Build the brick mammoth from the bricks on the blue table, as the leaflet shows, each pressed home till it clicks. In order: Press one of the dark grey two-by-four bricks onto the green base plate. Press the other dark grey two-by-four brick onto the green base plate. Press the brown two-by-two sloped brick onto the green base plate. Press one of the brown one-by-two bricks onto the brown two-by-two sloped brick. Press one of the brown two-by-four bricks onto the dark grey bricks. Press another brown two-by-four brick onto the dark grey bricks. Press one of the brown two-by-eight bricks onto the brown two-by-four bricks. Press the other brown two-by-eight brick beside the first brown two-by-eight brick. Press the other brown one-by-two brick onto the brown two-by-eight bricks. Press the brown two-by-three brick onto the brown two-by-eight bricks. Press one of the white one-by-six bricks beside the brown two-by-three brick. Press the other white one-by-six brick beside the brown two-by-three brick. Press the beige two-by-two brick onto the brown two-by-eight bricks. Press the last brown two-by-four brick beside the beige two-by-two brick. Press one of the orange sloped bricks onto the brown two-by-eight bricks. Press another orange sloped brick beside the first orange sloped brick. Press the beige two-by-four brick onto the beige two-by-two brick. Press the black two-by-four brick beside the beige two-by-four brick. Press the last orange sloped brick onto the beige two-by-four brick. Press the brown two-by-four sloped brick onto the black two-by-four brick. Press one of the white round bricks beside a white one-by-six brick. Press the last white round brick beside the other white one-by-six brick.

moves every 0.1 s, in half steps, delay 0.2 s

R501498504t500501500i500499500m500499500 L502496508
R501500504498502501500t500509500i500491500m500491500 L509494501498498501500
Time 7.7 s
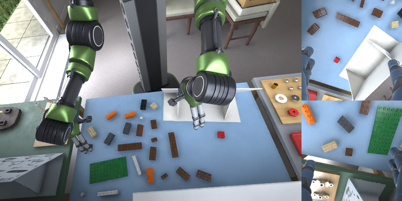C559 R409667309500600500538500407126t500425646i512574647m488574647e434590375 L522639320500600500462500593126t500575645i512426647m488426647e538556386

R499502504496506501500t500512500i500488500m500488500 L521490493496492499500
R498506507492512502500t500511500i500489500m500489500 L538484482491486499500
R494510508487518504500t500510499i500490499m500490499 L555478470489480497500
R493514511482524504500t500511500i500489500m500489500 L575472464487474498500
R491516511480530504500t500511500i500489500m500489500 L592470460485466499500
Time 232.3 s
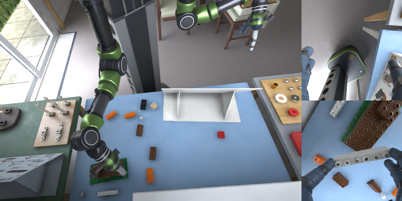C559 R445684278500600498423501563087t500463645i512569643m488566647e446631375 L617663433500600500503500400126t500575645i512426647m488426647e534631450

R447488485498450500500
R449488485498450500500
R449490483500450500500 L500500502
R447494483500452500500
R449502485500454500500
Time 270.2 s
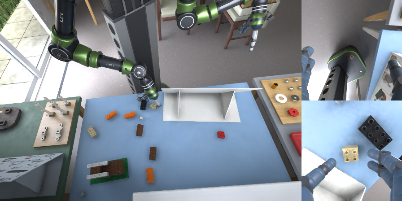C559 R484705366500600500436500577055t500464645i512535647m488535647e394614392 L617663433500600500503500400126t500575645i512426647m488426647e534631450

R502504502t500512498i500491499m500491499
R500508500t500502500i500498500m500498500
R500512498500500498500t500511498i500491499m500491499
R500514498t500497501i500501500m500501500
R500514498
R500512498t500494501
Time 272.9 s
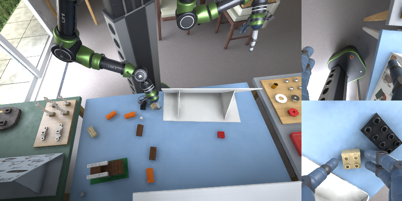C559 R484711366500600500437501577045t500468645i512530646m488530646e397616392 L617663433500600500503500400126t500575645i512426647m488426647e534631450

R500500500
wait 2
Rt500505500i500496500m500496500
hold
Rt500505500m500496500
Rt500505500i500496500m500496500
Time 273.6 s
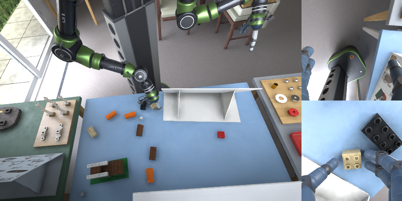C559 R484711366500600500437501577044t500469645i512530646m488530646e397616393 L617663433500600500503500400126t500575645i512426647m488426647e534631450

Rt500505500i500496500m500496500
Rt500505500m500496500
Rt500505500i500496500m500496500
Rt500499500m500496500
Rt500504499i500498500m500497500
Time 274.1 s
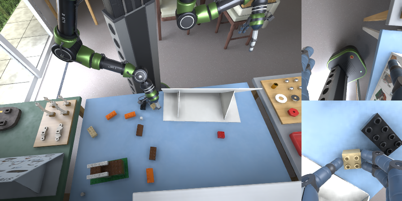C559 R484711366500600500437501577030t500477645i512524646m488524646e397616393 L617663433500600500503500400126t500575645i512426647m488426647e534631450

Rt500515494i500490497m500490497
Rt500526488i500483494m500483494
Rt500528487i500479492m500479492
Rt500526488i500478492m500478491
Rt500525489
hold
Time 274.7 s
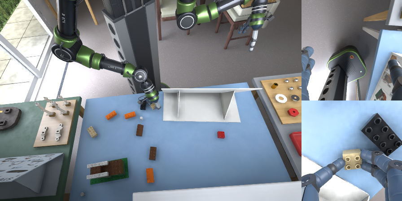C559 R484711366500600500437501577026t500480644i512523646m488523646e397616393 L617663433500600500503500400126t500575645i512426647m488426647e534631450

R500496500
R500486498
R500474496
R500464494502502500500
R497456490502508502500
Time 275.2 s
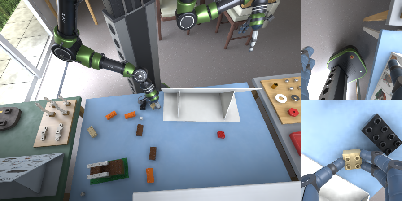C559 R484710365500600500437501577025t500480644i512523646m488522646e397616393 L617663433500600500503500400126t500575645i512426647m488426647e534631450

R495446484500514502500
R495440472500522502500
R492436456500530500500
R491440442500540500500
R489448435500544500500
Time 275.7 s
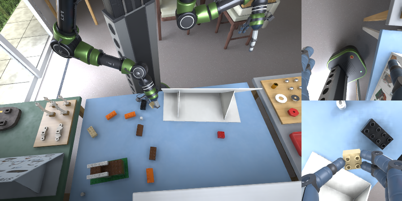C559 R484701362500600500443500582025t500480644i512523646m488522646e396614397 L617663433500600500503500400126t500575645i512426647m488426647e534631450

R486460431500548502500
R484472429500548502500
R480478429502550502500
R478480429502550502500
R474480429500550502500
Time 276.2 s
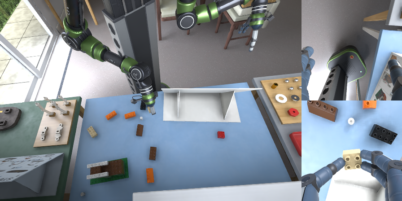C559 R482692351500600501467499594025t500480644i512523646m488522646e404616410 L617663434500600500503500400126t500575645i512426647m488426647e534631450

R476482429500548502500
R476482427500548500500
R476482427500548500500
R474482425500550500500t500524490i500478491m500477491
R472484427500550502500
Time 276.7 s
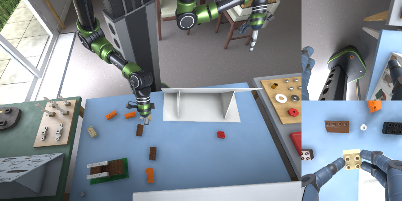C559 R478689337500600502500498600025t500480644i512523646m488522646e418621414 L617663434500600500503500400126t500575645i512426647m488426647e534631450

R468484430502550502500
R464486430502548502500
R460488432502548500500
R460488430500548500500
R458488432500550500500
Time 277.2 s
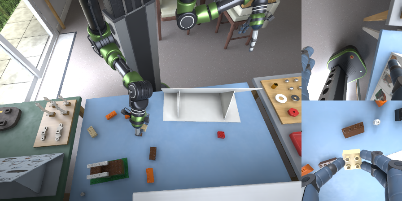C559 R471685321501600504536496593025t500480644i512522646m488522646e431626410 L617663433500600500503500400126t500575645i512426647m488426647e534631450

R458488430500550500500
R452486430500550500500
R446486431500550500500
R440484431500548500500
R436486431500548500500
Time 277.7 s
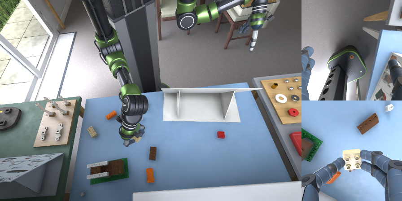C559 R463683307503600503565495576025t500480644i512522646m488522646e441630400 L617663433500600500503500400126t500575645i512426647m488426647e534631450

R428488430502548500500
R418488430502550500500
R406492429500550500500
R398496429500548500500
R400502433500544500500
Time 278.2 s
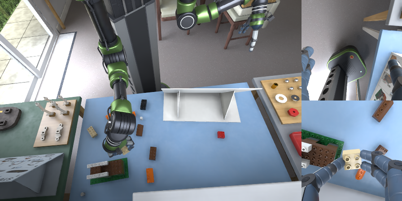C559 R450681293505600503586494550025t500480644i512522646m488522646e447631387 L617663433500600500503500400126t500575645i512426647m488426647e534631450

R413508442500538500500
R427514452500532500500
R442518461500526502500
R454522470500520502500
R465524478500514502500
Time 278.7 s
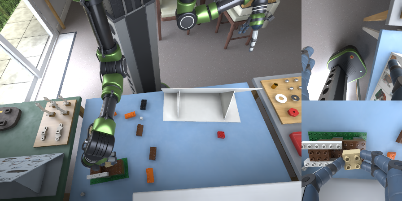C559 R433682281507600502597493525025t500480644i512522646m488522646e448630372 L617663433500600500503500400126t500575645i512426647m488426647e534631450

R473526487498510500500
R484524493498506500500
R490520499
hold
hold
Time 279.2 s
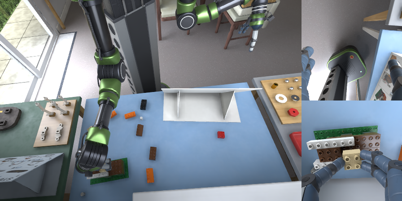C559 R427687277506600501598494516025t500480644i512522646m488522646e446629366 L617663433500600500503500400126t500575645i512426647m488426647e534631450

hold
R500500502
hold
R500500502
hold
Rt500523491i500478491m500477490
R498498502
hold
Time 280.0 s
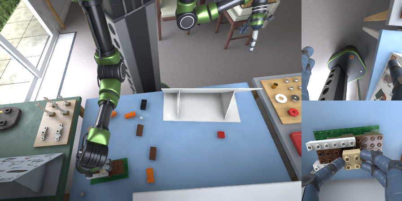C559 R427689277506600501599494516025t500480644i512522646m488522646e446629365 L617663433500600500503500400126t500575645i512426647m488426647e534631450

hold
R498500502500500502500
R496504504498502506500t500525489i500479492m500479491
R494506504498502508500
R496506504
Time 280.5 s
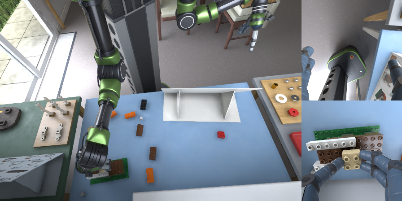C559 R426689277506600501599494516025t500479645i512521645m488521645e446629365 L617663433500600500503500400126t500575645i512426647m488426647e534631450

R498504502
R500504502
hold
R500502502
hold
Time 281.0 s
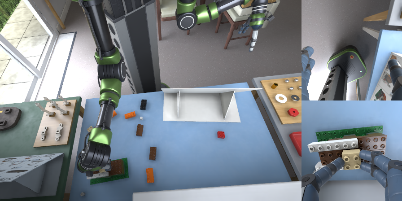C559 R426690277502600501599498515025t500479645i512521645m488521645e447630366 L617663433500600500503500400126t500575645i512426647m488426647e534631450

hold
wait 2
R498500502500500502500
R500502500498498504500
hold
R500502500
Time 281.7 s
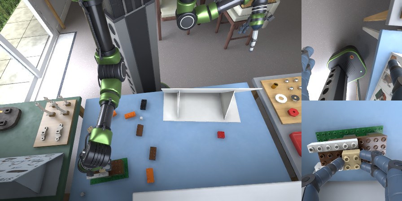C559 R426690278502600501599498515025t500479645i512521645m488521645e447630366 L617663433500600500503500400126t500575645i512426647m488426647e534631450

R498502502
R498504502
R496506502
hold
R500498502
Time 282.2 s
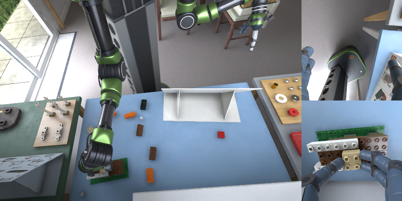C559 R426691277500600500599500516025t500479645i512521645m488521645e447630366 L617663433500600500503500400126t500575645i512426647m488426647e534631450

R500498502
hold
hold
hold
hold
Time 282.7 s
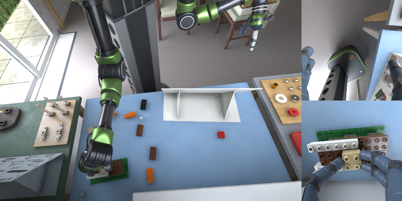C559 R426691277500600500599500516025t500479644i512521645m488521645e447630367 L617663433500600500503500400126t500575645i512426647m488426647e534631450

hold
R498500504
hold
R498500506500502500500
R498500504
hold
R498502502
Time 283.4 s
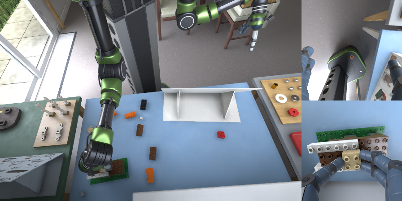C559 R426691278500600500599500515025t500479644i512521645m488521645e447630367 L617663433500600500503500400126t500575645i512426647m488426647e534631450

R498502500
hold
R498502500
hold
hold
hold
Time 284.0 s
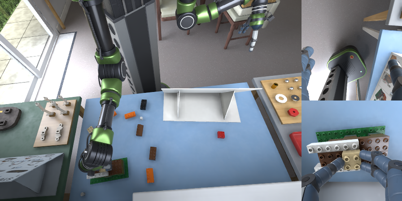C559 R426692278500600500599500515025t500479644i512521645m488521645e447630367 L617663433500600500503500400126t500575645i512426647m488426647e534631450

R498502500
hold
hold
hold
R498504500
R496506500
R498500500
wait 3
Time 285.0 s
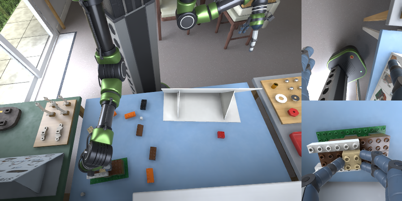C559 R425692278500600500599500515025t500479644i512522645m488522645e447630366 L617663433500600500503500400126t500575645i512426647m488426647e534631450

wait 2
Rt500523491i500479492m500479492
Rt500511497i500490497m500490497
Rt500499500i500500501m500500501
R498500502t500499500i500502500m500502500
Rt500498500i500502500m500502500
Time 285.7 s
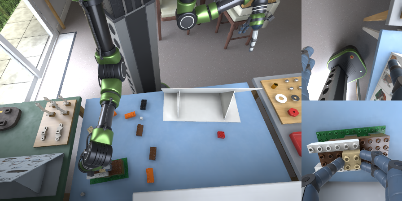C559 R425692278500600500599500515026t500479645i512522645m488522645e447630366 L617663433500600500503500400126t500575645i512426647m488426647e534631450

hold
hold
Rt500499500
Rt500498500
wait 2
Rt500499500
Rt500496500i500502500m500502500
hold
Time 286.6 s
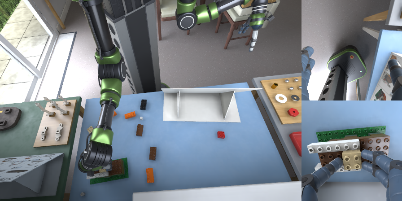C559 R425692278500600500599500515032t500476644i512525646m488525646e447630366 L617663433500600500503500400126t500575645i512426647m488426647e534631450

Rt500496500
Rt500497500i500502500m500502500
Rt500498501
Ri500502501m500502501
Rt500499501
hold
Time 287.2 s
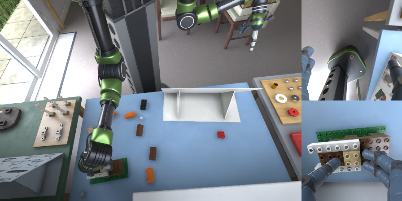C559 R425692278500600500599500515039t500471644i512527646m488527646e447630366 L617663433500600500503500400126t500575645i512426647m488426647e534631450

hold
R500494500
R500488500
R500486500
R500486500
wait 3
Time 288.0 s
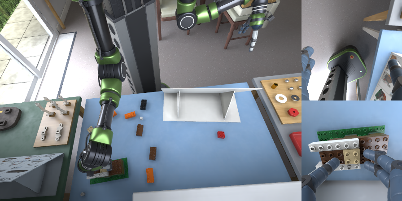C559 R425690277500600500599500515042t500470645i512529647m488529647e447630366 L617663433500600500503500400126t500575645i512426647m488426647e534631450

hold
Rt500504500i500495500m500495500
Rt500505500
Rt500505500i500494500m500495500
Rt500505500i500494500m500495500
Rt500505500i500494500m500495500
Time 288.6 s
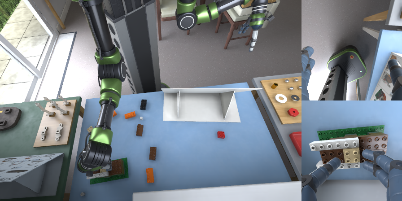C559 R425689277500600500599500515036t500473645i512526647m488526647e447630366 L617663433500600500503500400126t500575645i512426647m488426647e534631450

Rt500505500i500494500m500495500
Rt500505500i500494500m500495500
Rt500505500i500494500m500495500
Rt500505500i500494500m500495500
Rt500505500i500494500m500495500
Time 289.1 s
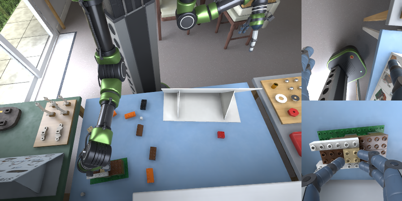C559 R425689277500600500599500515021t500480645i512517647m488519647e447630366 L617663433500600500503500400126t500575645i512426647m488426647e534631450

Rt500505500i500494500m500495500
Rt500505500i500494500m500494500
Rt500505500i500494500m500494500
Rt500505500i500495500m500494500
Rt500505500m500494500
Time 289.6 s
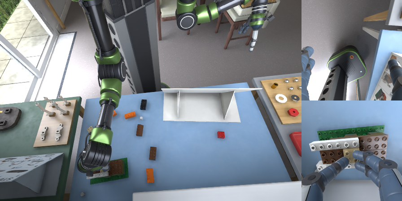C559 R425689277500600500599500515006t500487645i512509647m488512647e447630366 L617663433500600500503500400126t500575645i512426647m488426647e534631450

Rt500501499i500498499m500499499
Rt500507497i500494497m500494497
Rt500516491i500487493m500487493
Rt500524486i500481489m500481490
Rt500523485i500481489m500481490
